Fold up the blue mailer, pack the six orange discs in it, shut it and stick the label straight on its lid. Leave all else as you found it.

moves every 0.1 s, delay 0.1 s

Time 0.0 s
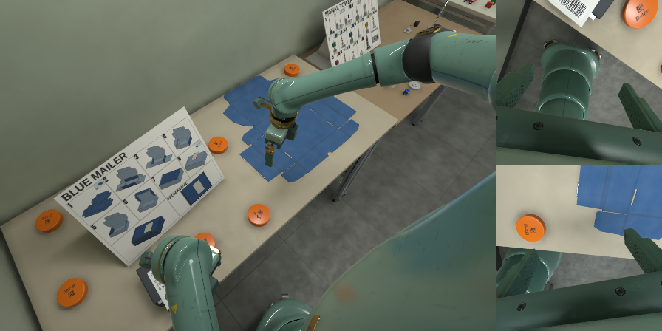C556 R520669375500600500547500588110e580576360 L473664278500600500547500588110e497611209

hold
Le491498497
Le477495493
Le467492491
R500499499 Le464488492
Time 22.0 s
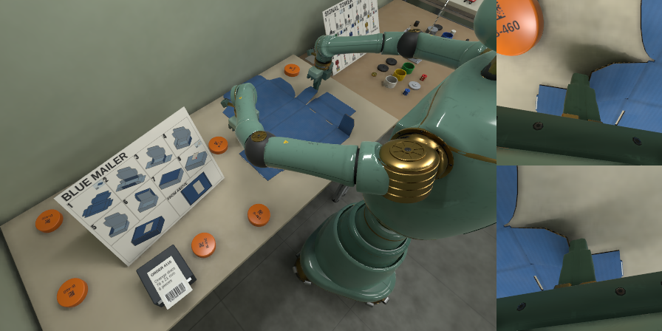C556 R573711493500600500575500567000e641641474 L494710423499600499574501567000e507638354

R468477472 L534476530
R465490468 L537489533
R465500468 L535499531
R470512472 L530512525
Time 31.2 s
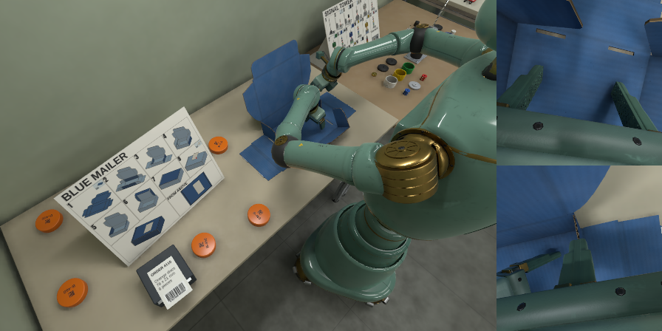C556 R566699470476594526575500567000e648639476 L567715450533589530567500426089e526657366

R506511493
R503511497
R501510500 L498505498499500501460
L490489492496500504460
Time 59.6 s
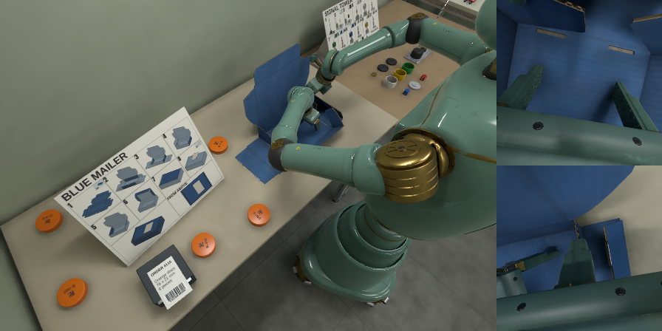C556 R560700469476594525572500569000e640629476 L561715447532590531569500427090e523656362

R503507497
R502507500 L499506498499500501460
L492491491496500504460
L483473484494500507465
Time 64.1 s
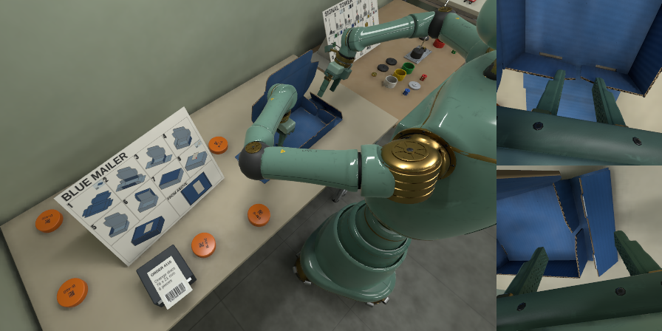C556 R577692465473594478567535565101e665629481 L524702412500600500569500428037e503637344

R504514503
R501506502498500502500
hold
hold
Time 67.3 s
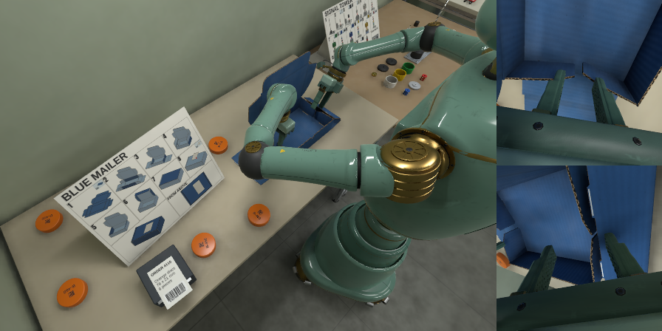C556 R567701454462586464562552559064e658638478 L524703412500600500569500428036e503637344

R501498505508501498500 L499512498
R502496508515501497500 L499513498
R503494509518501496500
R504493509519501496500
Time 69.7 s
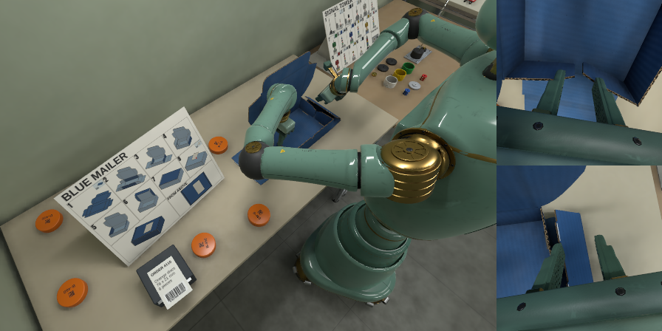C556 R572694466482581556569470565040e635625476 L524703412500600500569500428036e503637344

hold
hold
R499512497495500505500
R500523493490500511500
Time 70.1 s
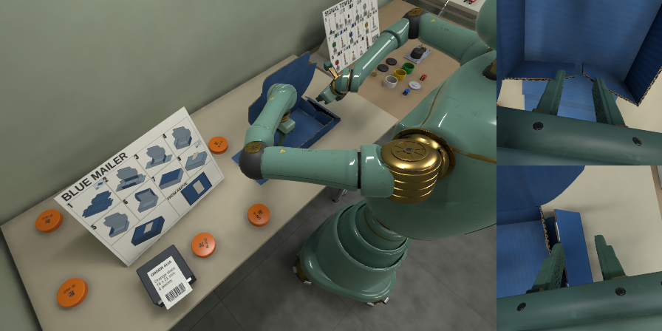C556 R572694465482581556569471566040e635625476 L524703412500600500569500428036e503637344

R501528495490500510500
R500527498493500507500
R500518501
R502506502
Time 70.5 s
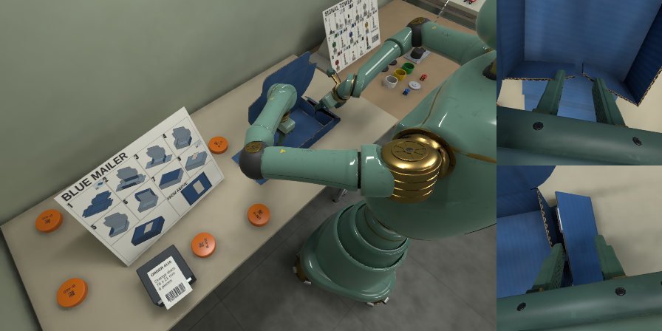C556 R573706464472584546572487568040e643633477 L524703412500600500569500428036e503637344

R503497504
R505493506e508490505
R506493508501500499500
R507495508502500497500
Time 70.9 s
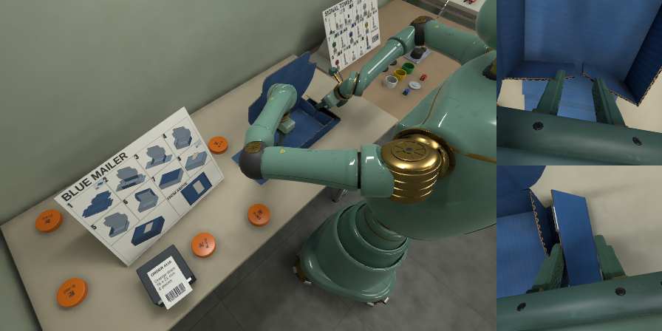C556 R575704465471584546572488568040e646632478 L524703412500600500569500428036e503637344

R509499509504500495500
R509503510506500494476
R503511507507500493500
R497517502506500493500
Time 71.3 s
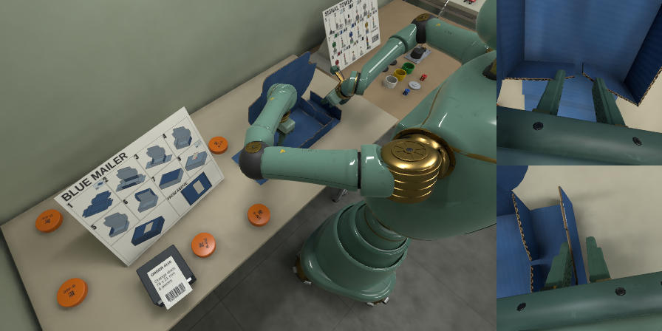C556 R578704469477583551571478567016e647630478 L524703412500600500569500428036e503637344

R496513500504500495500
hold
hold
R498500500500500500484
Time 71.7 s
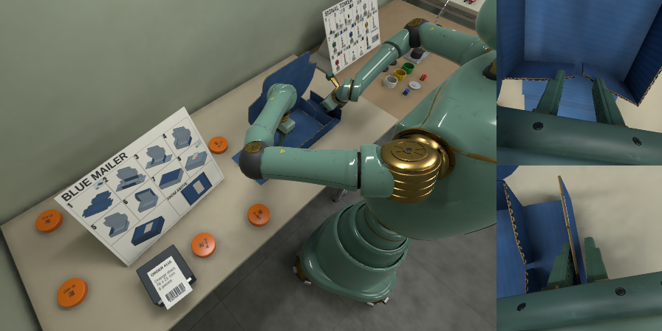C556 R578708469482581556569471566016e641633476 L524703412500600500569500428036e503637344

hold
hold
hold
hold
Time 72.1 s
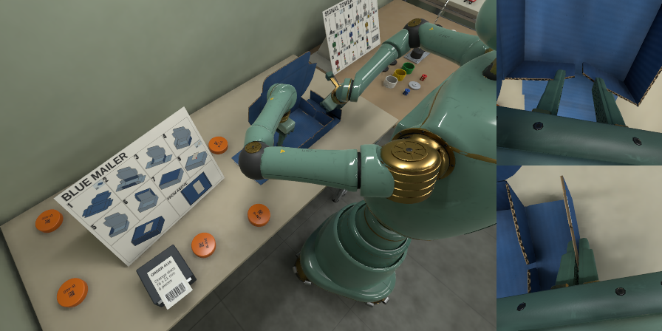C556 R577708469481581555570471566002e641633476 L524703412500600500569500428036e503637344

hold
R500500501501500499500
R498497499505500494500
R495492497510500489500
R492489495513500486500
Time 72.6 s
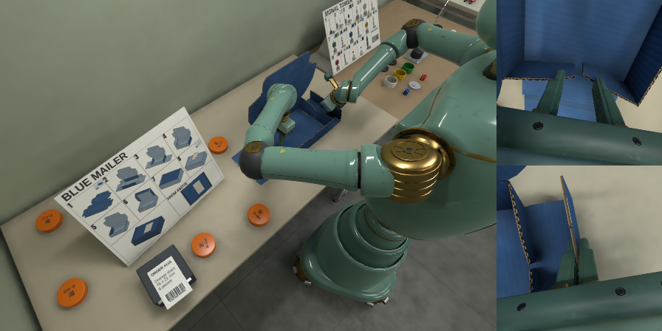C556 R577706468488578561567461563002e635633474 L524703412500600500569500428036e503637344

R491488494513499486500
R489488493511499487500
R488488492511499488500
R487489490510499489500
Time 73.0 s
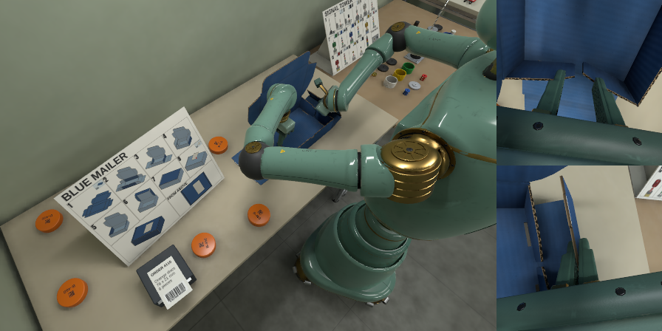C556 R574702466501568573558440555002e623632468 L524703412500600500569500428036e503637344

R485489488509499490500
R485491488507499492500
R486493488505499495500
R487495489503499497500
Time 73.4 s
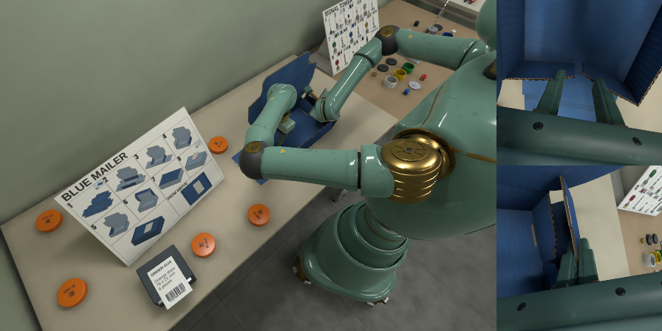C556 R569698461510557581549426546002e610629459 L524703412500600500569500428036e503637344

R488497490502499498500
R492498493
hold
hold
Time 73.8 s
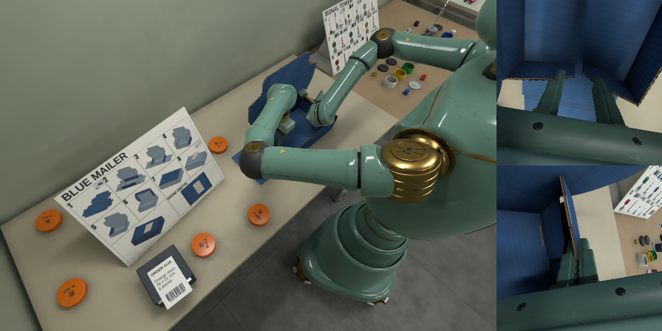C556 R566696458512555583547423544002e605628453 L524703412500600500569500428036e503637344

R498501499
R499501500
R504504505
R509506510
R511509512
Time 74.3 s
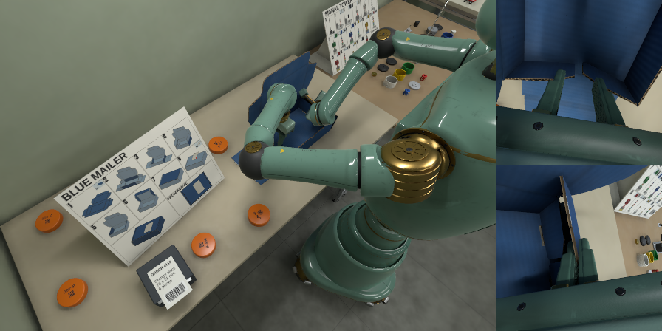C556 R566697459511555583547423544002e606628454 L524703412500600500569500428036e503637344

R510509511
R508508509499500501500
R506505506498500503520
hold
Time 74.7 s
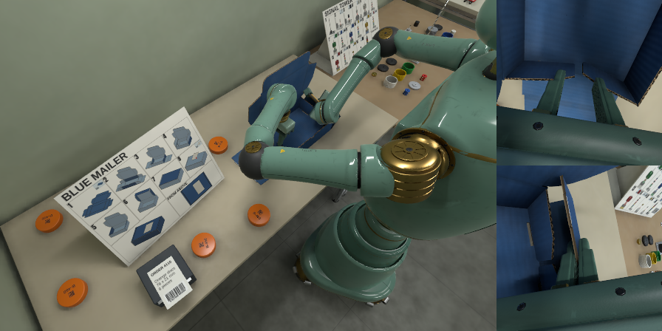C556 R571700463511556582548425545002e610630458 L524703412500600500569500428036e503637344

hold
R499500501
hold
hold
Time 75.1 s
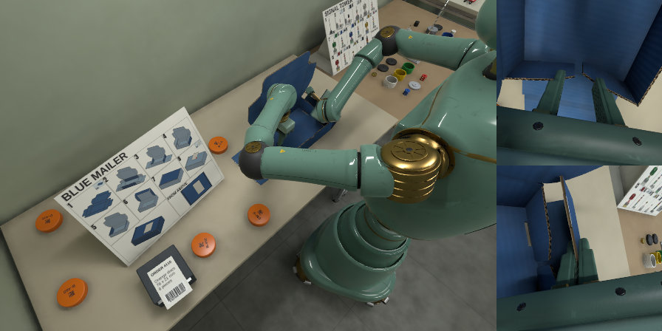C556 R572701464510557581549426546002e612630460 L524703412500600500569500428036e503637344

hold
hold
R498498499
R491487492497500502500
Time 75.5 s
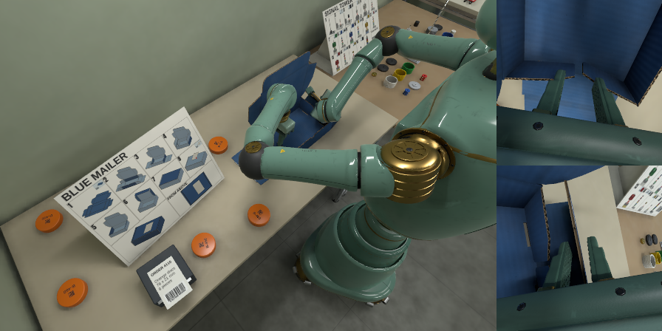C556 R572701464509557582549426546022e612630460 L524703412500600500569500428036e503637344

R485477486493501505500
R487477488488503506500
R494482494485504507500
R499486498484505508500e523495520
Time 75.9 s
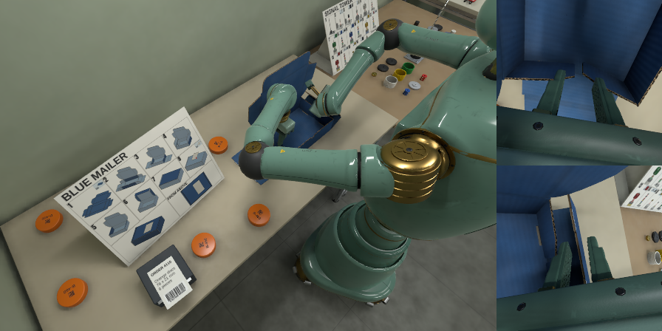C556 R568693460507565576554434552022e611624461 L524703412500600500569500428036e503637344

R501489500483505509500
R503493503483504508500
R505496505482503508500
R506498505482502507500
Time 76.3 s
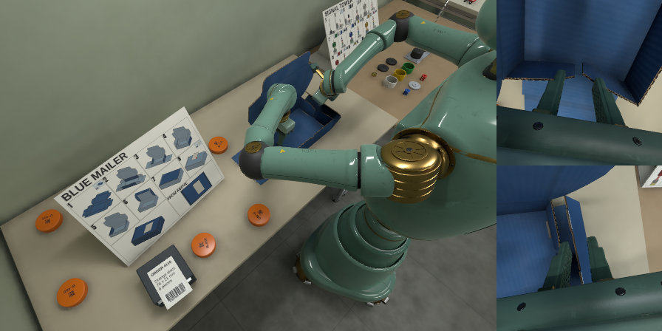C556 R568688459502582557565455562022e622623469 L524703412500600500569500428036e503637344

R507499506482502507500
R508498507482502507500
R508498507481502507500
R507498507481502507500
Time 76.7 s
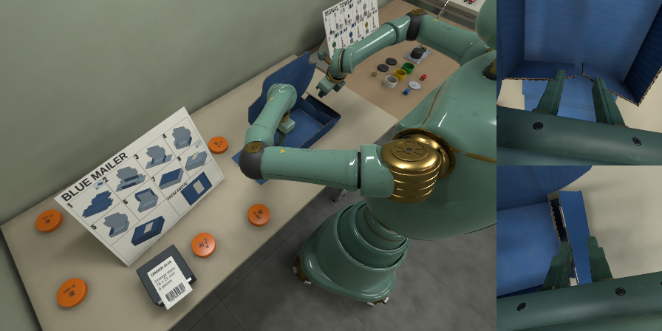C556 R572687462493595530571483569022e642627478 L524703412500600500569500428036e503637344

R507499506482501507540
R505501505482501508540
R503503504482500508540
R502505502482499508540
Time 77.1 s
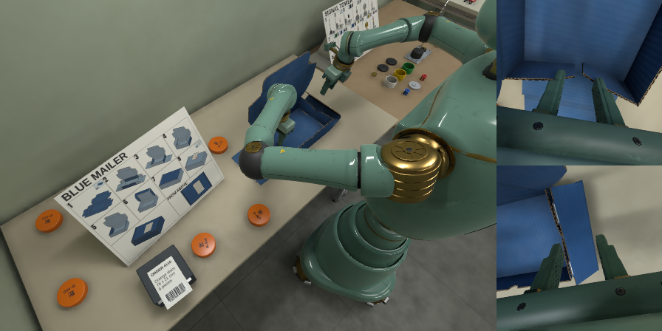C556 R575686463484598507572507569058e653630480 L524703412500600500569500428036e503637344

R501507500482498508540
R500509499482498509513
R498512499482498509500
R496522498484499510500
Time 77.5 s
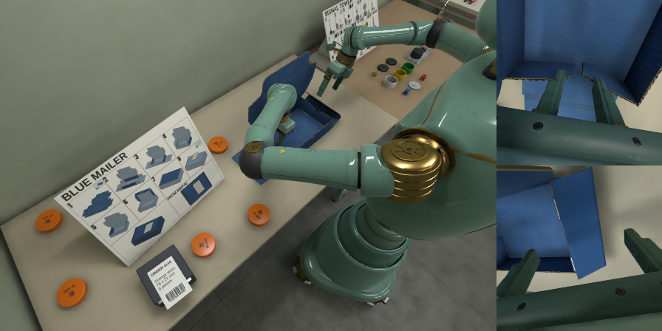C556 R576690463471593478567537564110e665637478 L524703412500600500569500428036e503637344

R494530496486500511500
R496523497492500508500
hold
R499502500
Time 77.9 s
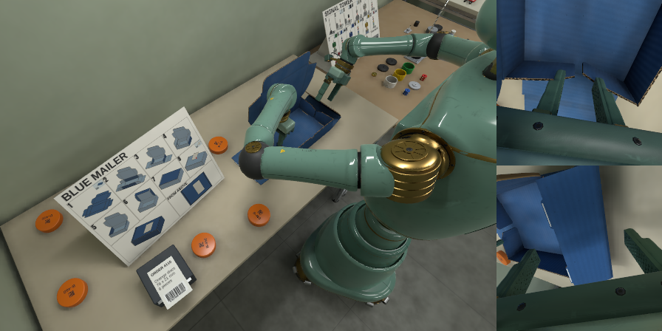C556 R574698462461584463561554557110e668644476 L524703412500600500569500428036e503637344

R499501500
R498503499499500500500
R494511495
R490519490498500501500
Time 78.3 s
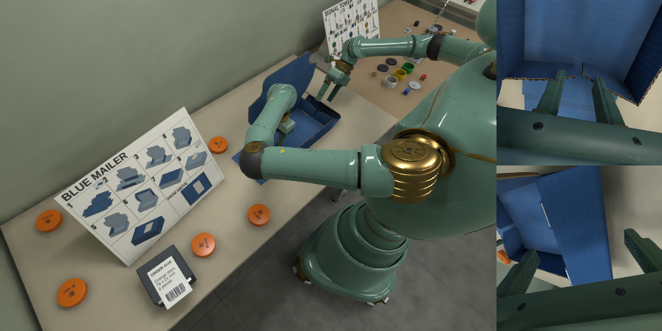C556 R574699462460584463561555557110e668645475 L524703412500600500569500428036e503637344

R487517486
R487509487500500500490
R487499489
R489492491500500500488
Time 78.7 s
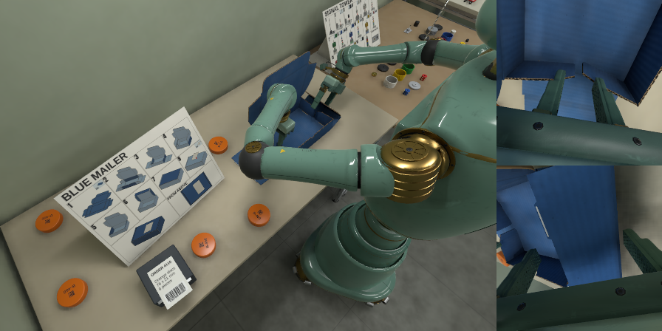C556 R569705456459583461560556557100e663649473 L524703412500600500569500428036e503637344

R490491493
R492494495500500500486
R493497496
R494499497500500500488
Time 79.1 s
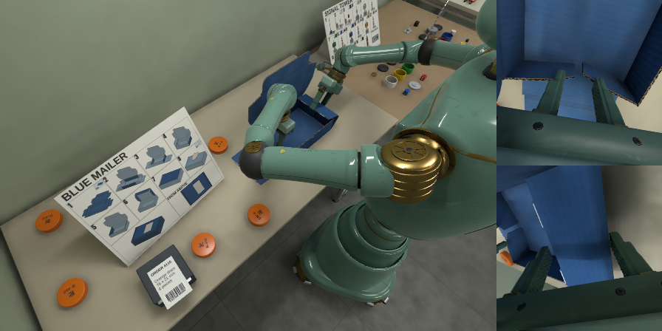C556 R566702454459583461560556557074e661649474 L524703412500600500569500428036e503637344

R494502497503500497500
R495503498505500495500
hold
R497501499501500499500
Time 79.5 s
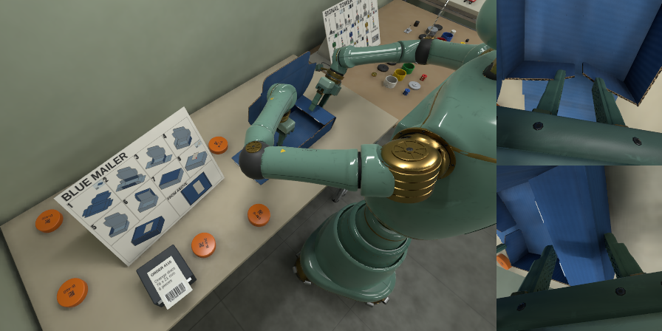C556 R565703452463586465563551558063e657648474 L524703412500600500569500428036e503637344

hold
hold
R497502500506500496494
R496505500512501491491
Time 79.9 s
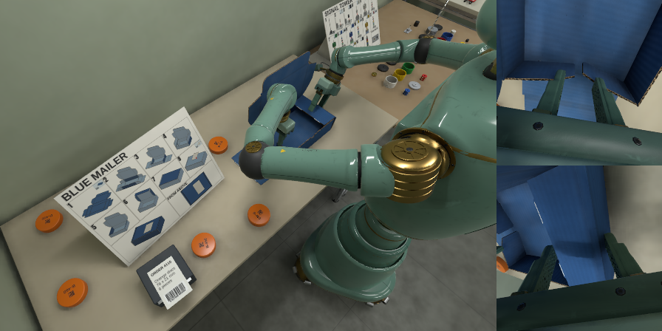C556 R565703452464587466564550559063e656647474 L524703412500600500569500428036e503637344

R496507500514501489500
R497507500515501490494
R498508501517502493500
R498509502518502496493
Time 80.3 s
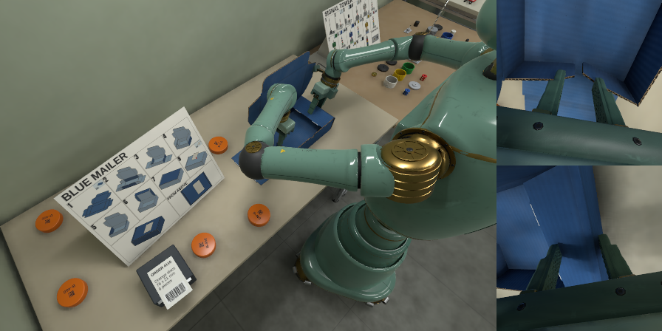C556 R564705453478597487570525566049e646643474 L524703412500600500569500428036e503637344

R499509504518502498500
R498509504518501499495
R498509505518501503500
R498510504518501507500
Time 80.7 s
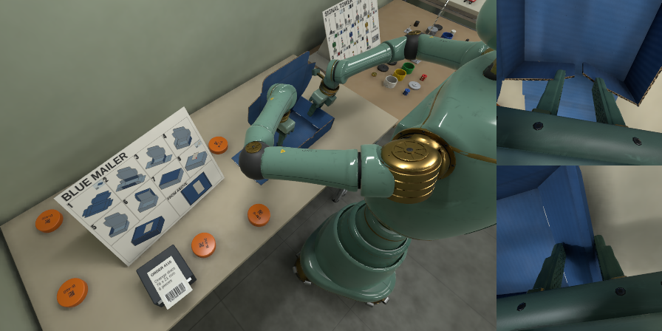C556 R564708454480597514573505569038e641643472 L524703412500600500569501428036e503637344

R499511504516500510500
R498509504515500513497
R498508505515500514500
R499506505514500513481
